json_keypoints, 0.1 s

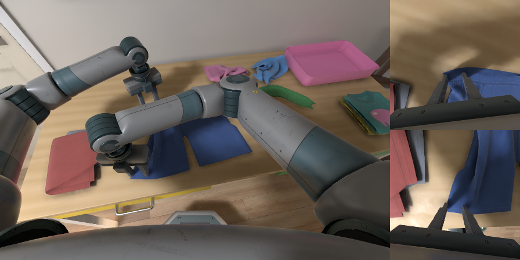R 325 198 779, 0 0 -100, 1 -100 0, 44. L 621 194 783, 1 0 -100, 58 -82 0, 44. Base. Head 0 57. Camera 126 2 1360, 54 0 -84, 0 -100 0
{"right": {"points": [324.8, 198.2, 898.5, 324.7, 230.0, 778.4, 325.1, 166.0, 778.6]}, "left": {"points": [620.7, 193.2, 902.6, 640.0, 167.4, 782.6, 602.9, 220.0, 782.6]}, "base": [0.0, 0.0, 0.000], "head": [0.001, 0.994]}

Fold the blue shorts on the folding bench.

{"right": {"points": [324.8, 199.0, 895.6, 324.6, 230.8, 775.6, 325.0, 166.9, 775.7]}, "left": {"points": [620.5, 193.0, 898.5, 639.8, 167.2, 778.5, 602.8, 219.8, 778.5]}, "base": [0.0, 0.1, 0.000]}
